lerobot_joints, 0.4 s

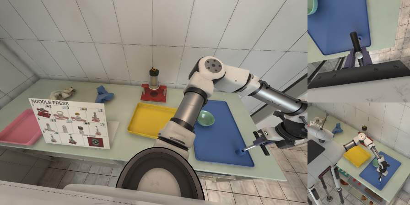R joints 17 107 101 98 -106 -77 -112, 462 -477 973, 0 0 -100, 1 -100 0, 21. Torso joints 686. Base. Camera 246 8 1472, 64 7 -77, 11 -99 0
{"j1.pos": 17.1, "j2.pos": 107.0, "j3.pos": 100.7, "j4.pos": 97.9, "j5.pos": -105.5, "j6.pos": -77.5, "j7.pos": -112.1, "grip.pos": 19, "t1.pos": 685.7, "forward.pos": 0.0, "left.pos": 0.0, "turn_left.pos": 0.0}

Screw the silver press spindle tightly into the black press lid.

{"j1.pos": 3.8, "j2.pos": 108.5, "j3.pos": 95.6, "j4.pos": 104.2, "j5.pos": -106.8, "j6.pos": -80.6, "j7.pos": -117.1, "grip.pos": 13, "t1.pos": 685.5, "forward.pos": 0.0, "left.pos": 0.0, "turn_left.pos": 0.0}
